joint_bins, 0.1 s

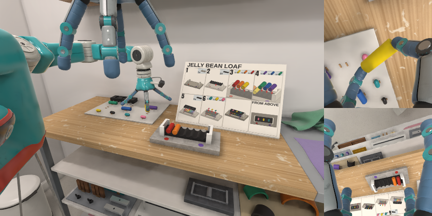R joints 109 29 -58 92 111 -106 2, 355 -3 327, 0 0 -100, 0 100 0, 126, tips 0 -73 123, 72 0 123, 0 72 123, -72 0 123. L joints 46 85 -44 111 -91 86 -52, 410 423 97, 4 0 -100, 1 -100 0, 51, tips 0 33 123, 103 0 101, 0 -32 123, -104 0 100. Torso joints 454. Base. Camera 381 -248 348, 13 92 -37, 99 -14 -1

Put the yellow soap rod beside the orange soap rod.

128 128 128 128 128 128 128 255 128 128 128 128 128 128 128 128 128 128 128 128 138 113 124 120 123 135 120 74 128 128 128 128 128 128 128 128 128 128 128 128 128 128 128 128
